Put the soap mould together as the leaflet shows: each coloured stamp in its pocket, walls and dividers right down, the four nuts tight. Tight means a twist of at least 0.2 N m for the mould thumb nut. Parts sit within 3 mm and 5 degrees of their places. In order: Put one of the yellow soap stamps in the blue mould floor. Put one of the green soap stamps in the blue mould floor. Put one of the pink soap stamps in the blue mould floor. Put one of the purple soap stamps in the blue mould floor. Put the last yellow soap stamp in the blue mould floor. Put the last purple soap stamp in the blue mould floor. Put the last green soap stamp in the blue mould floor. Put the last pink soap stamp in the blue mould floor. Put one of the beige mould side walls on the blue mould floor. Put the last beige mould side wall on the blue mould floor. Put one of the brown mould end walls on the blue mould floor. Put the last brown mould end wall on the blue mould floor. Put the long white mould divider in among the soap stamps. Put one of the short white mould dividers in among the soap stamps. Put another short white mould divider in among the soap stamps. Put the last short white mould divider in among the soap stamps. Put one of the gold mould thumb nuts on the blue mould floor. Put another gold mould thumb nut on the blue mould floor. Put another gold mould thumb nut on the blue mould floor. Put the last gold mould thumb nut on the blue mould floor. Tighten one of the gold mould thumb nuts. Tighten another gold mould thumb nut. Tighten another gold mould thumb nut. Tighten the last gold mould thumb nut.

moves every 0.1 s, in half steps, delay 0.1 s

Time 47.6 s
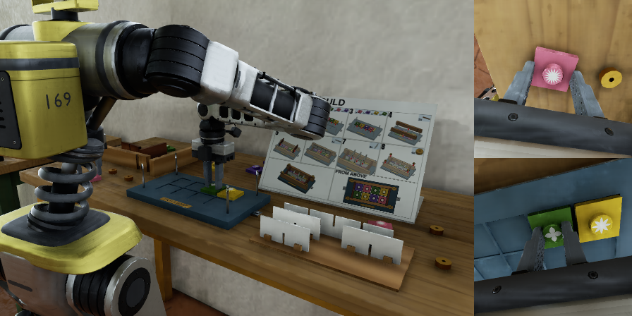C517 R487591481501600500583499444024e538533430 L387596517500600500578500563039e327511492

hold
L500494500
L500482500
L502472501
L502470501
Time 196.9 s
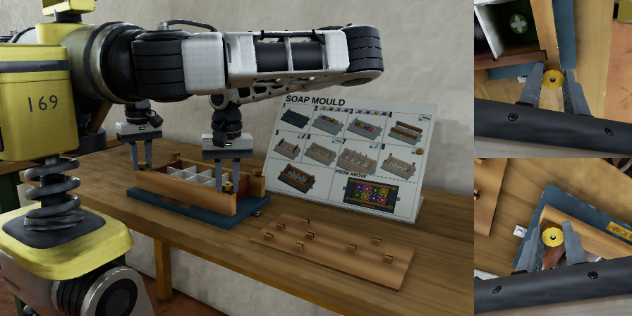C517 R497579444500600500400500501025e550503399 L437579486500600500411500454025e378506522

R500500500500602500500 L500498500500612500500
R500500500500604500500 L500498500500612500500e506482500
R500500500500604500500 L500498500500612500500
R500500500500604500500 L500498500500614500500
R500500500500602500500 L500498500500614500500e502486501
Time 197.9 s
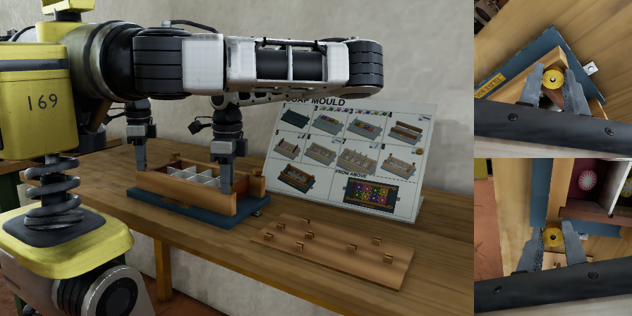C517 R497579444500600500541500591025e550509397 L437579486499600500512500599025e380500522

R500500500500602500500 L503498499501612498500
R500500500501604498500e501506498 L501498498500612500500e504484499
R500500500500604500500 L501498498500614500500
R501500498500602500500 L501498498500614500500
R501500498500602500500 L501498498500612500500e507486498
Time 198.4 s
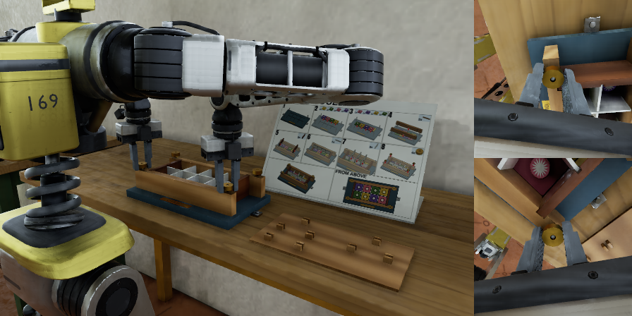C517 R497579444500600500596500529025e550511397 L437579486500600500587500550025e381497522

R501500498500604500500 L501498498500612500500
R501500498500604500500e498506499 L501498498500614500500
R500500500500604500500 L501498498500614500500
R500498500500604500500 L500498500500612500500
R500498500500604500500 L500498500500612500500e508486496
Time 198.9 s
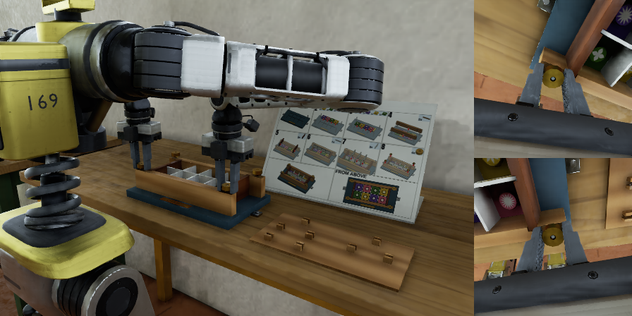C517 R497579444500600500580500440025e550514396 L437579486500600500587500451025e382494521

R500498500500602500500 L500498500500614500500
R500498500500602500500e497506501 L500498500500614500500
R500498500500604500500 L501498498500612500500
R500498500500604500500 L501498498500612500500
R500498500500596500500 L501498498500606500500e507486498
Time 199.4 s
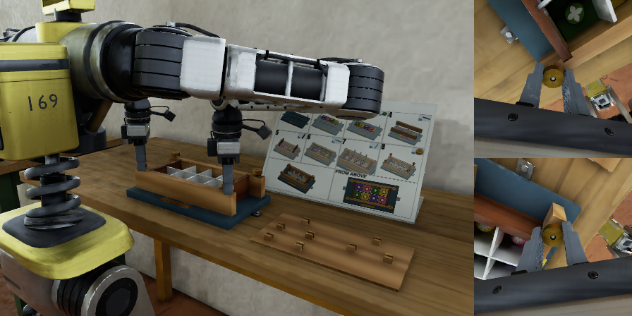C517 R497579444500600500488500401025e550517395 L437579486500600500493500400025e383491521

R500498500500560500500 L501498498500568500500
R500498500500524500500 L501498498500526500500
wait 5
R500496500
hold
hold
R500496500500500500514 L501498498500498500514
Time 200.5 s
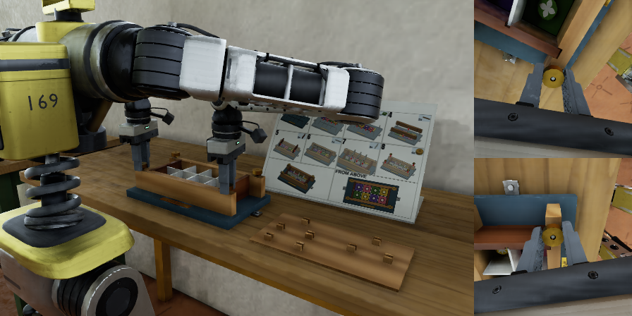C517 R497579444500600500462500408025e549518394 L437579486500600500463500407025e384490521

R500496500500500500509 L501498498500498500509
hold
hold
R498502499500472500500 L500500500500474500500
R499502497500426500500 L500500500500428500500
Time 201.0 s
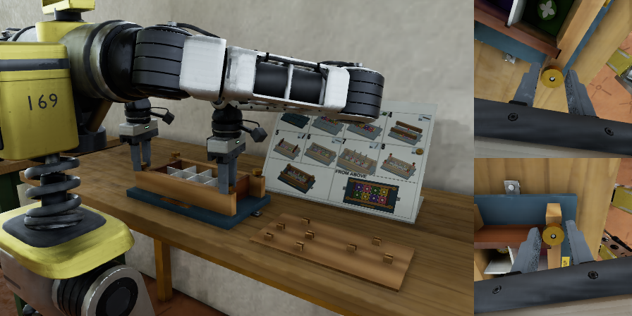C517 R497579444500600500463500407034e549518394 L437579486500600500466500406034e385490521

R501500498500392500500e501484504 L500500500500392500500
R502500501498380499500 L499500502500380500500
R500500500500380500500 L500500500500378500500e496510501
R500500500500380500500 L500500500500378500500
R500498500500378500500e501484504 L498500499500380500500e496508501
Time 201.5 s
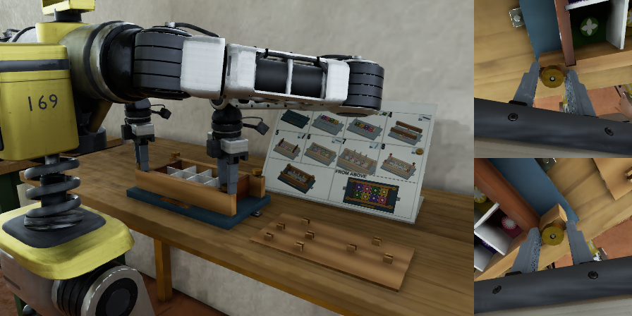C517 R497579444500600500558500418034e550515395 L437579486500600500560500420034e383493521

R500500500500378500500 L498500499500380500500
R500500500500380500500 L500500500500378500500
R500500500498380499500e500486506 L502500501500378500500e496510501
R500500500500378500500 L502500501500380500500
R500500500500378500500 L500500500500380500500
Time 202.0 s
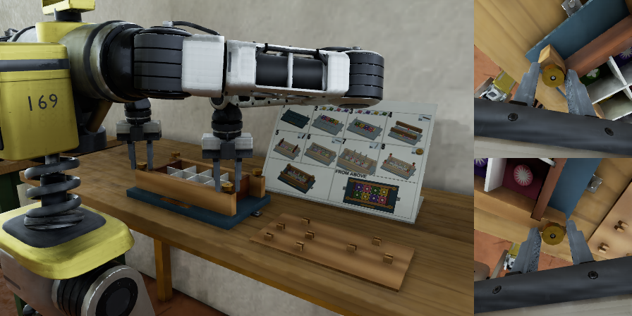C517 R497579444500600500596500526034e550511396 L437579486500600500596500528034e382496522

R500500500500380500500e501484504 L500500500500378500500e493510502
R500500500500380500500 L500500500500378500500
R502500501500378500500 L500500500500378500500
R500500500500378500500 L500500500500380500500e496508501
R500498500500380500500 L500500500500380500500
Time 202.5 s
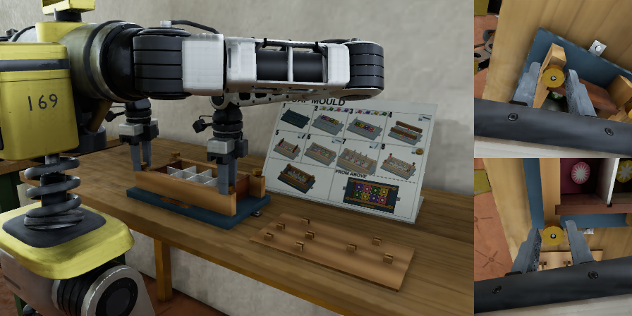C517 R497579444500600500530500595034e550509397 L437579486500600500528500596034e380499522

R500500500500380500500e501482504 L500500500500380500500
R500500500500378500500 L498500499500378500500
R500500500500378500500 L500500500500378500500
R500500500500380500500 L500500500500378500500e498508499
R500500500500380500500 L500500500500380500500
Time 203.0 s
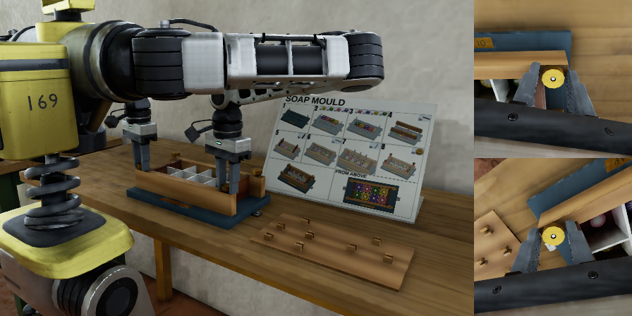C517 R497579444500600500428500570034e550505398 L437579486500600500427500568034e379502522

R500500500500378500500 L500500500500380500500
R500498500500378500500e498484506 L500500500500378500500
R500500500500378500500 L500500500500378500500
R500500500500380500500 L500500500500380500500e497506501
R500500500500406500500 L500500500499406502500
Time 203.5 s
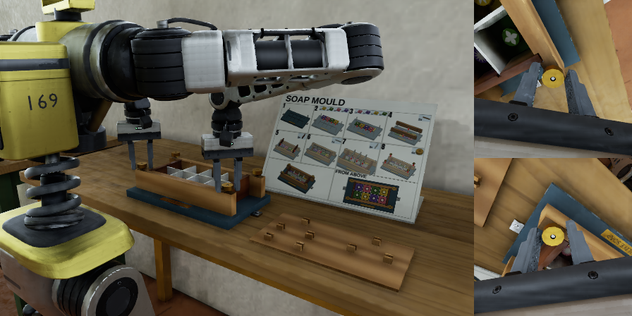C517 R497579444500600500406500467034e550502400 L437579486500600500406500465034e377505522

R500500500500452500500 L500500500500452500500
R500500500500486500466 L500500500500486500466
hold
L500500500
hold
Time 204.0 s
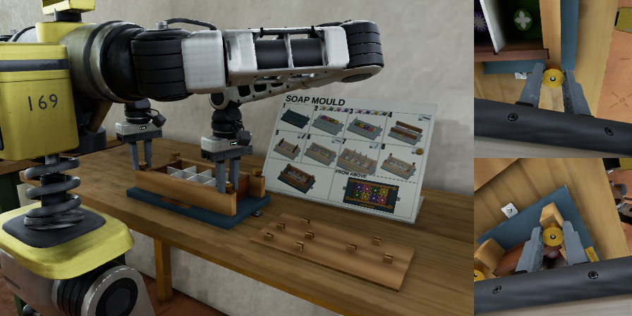C517 R497579444500600500421500438025e549501400 L437579486500600500422500437025e377506522

R500500500500526500500 L500500500500526500500
R500500500500570500500e500500500 L500500500500570500500
R500500500500602500500 L500500500500602500500
R500500500500612500500 L500500500500612500500
R500500500502614501500 L500500500500612500500e509486499
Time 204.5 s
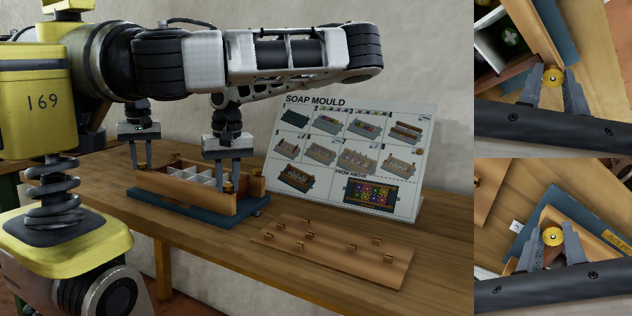C517 R497579444500600500400500497025e550503399 L437579486500600500400500496025e378505522

R500500500500614500500 L500500500500612500500
R500500500500614500500 L500500500500614500500
R500500500500614500500 L500500500500614500500
R500500500500614500500e501506498 L500500500500614500500e509484499
R500498500500614500500 L500500500500614500500
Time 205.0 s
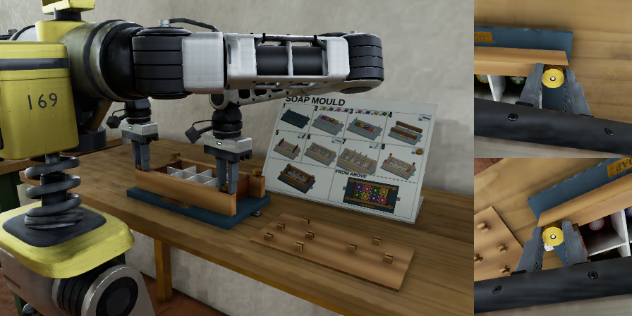C517 R497579444500600500439500579025e550506398 L437579486500600500437500578025e379503522

R500498500500612500500 L500500500500612500500
R500498500500612500500 L500500500500612500500
R500498500500614500500 L500500500500614500500e506484500
R501498498500614500500 L500500500500614500500
R501498498500614500500e499508497 L500500500500614500500
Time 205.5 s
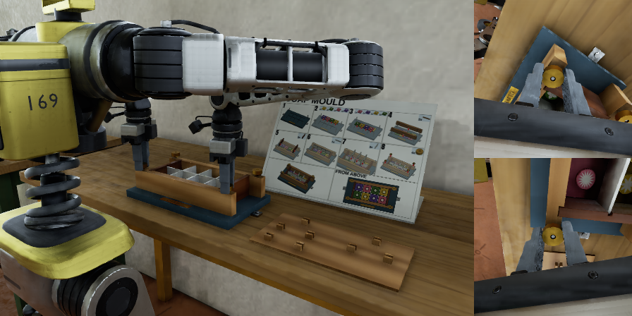C517 R497579444500600500537500593025e550508397 L437579486500600500535500594025e380499522

R501498498500614500500 L500500500500612500500
R501498498500614500500 L500500500500612500500e504486499
R501498498500614500500 L500500500500614500500
R501498498500614500500e498506499 L500498500500614500500
R501498498498614499500 L500498500500614500500
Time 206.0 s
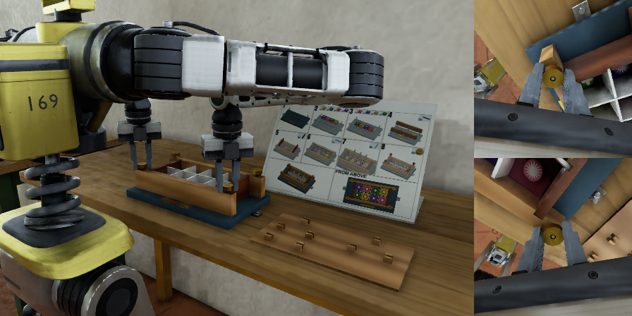C517 R497579444500600500599500515025e550512396 L437579486500600500598500518025e381496522

R501498498500614500500 L500498500500614500500e507484498
R501498498500614500500 L500498500500612500500
R501498498500612500500 L500498500500612500500
R501498498500612500500 L500498500500614500500
R501498498500614500500e499508497 L500498500500614500500e505486498
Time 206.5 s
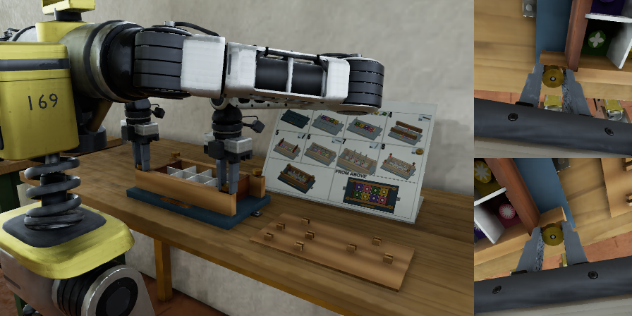C517 R497579444500600500564500423025e550515395 L437579486500600500566500425025e383493521

R501498498500614500500 L500498500500612500500
R498498499500614500500 L500498500500612500500
R498498499500614500500 L500498500500614500500e505488498
R500498500500588500500 L500498500500590500500
R500498500500544500500 L500498500500544500500
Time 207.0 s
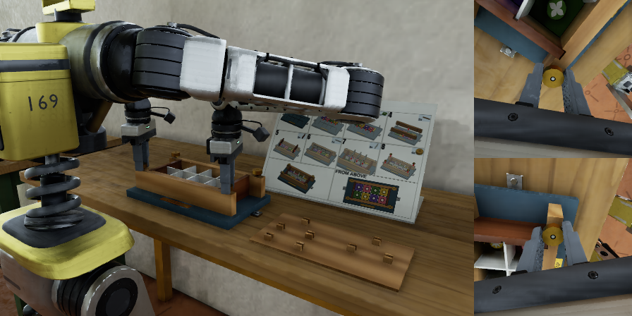C517 R497579444500600500467500406025e549518395 L437579486500600500470500404025e384490521

L500498500500512500500
hold
R500498500500500500500
R500498500500500500514 L500498500500500500514
R500498500500500500509 L500498500500500500509
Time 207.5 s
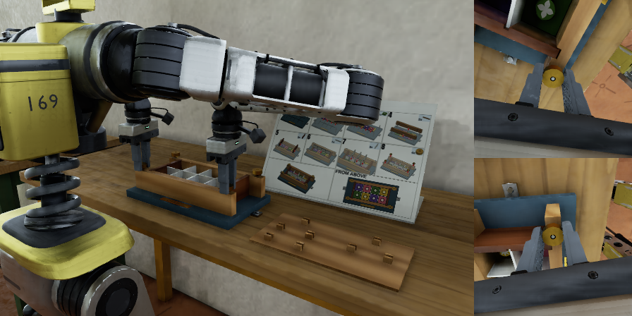C517 R497579444500600500457500410025e549519394 L437579486500600500460500408025e384490521

hold
hold
hold
hold
R498500499500474500500e501492503 L498500499500474500500
